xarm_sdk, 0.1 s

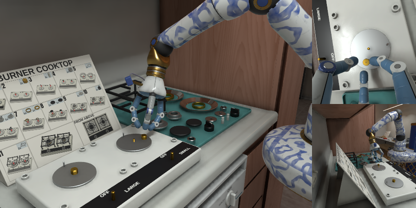R 501 325 96, -11 47 -88, 69 -59 -41, 27, tips 0 -22 147, 18 11 147, -19 11 146. Base. Camera -48 903 472, 61 -70 -36, -76 -65 -2
arm.set_servo_cartesian([501.3, 325.4, 95.8, -155.1, -14.9, 42.6])
arm.set_gripper_position(160)
arm.move_thumb(0.0, -21.7, 146.7)
arm.move_index(18.3, 10.6, 146.7)
arm.move_middle(-18.6, 10.6, 146.3)
base.move(0.0, 0.0, 0.0)

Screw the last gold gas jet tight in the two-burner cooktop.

arm.set_servo_cartesian([501.3, 327.1, 95.0, -165.3, -18.3, 64.1])
arm.set_gripper_position(163)
arm.move_thumb(0.0, -21.1, 145.9)
arm.move_index(18.3, 10.4, 146.8)
arm.move_middle(-18.7, 10.6, 146.2)
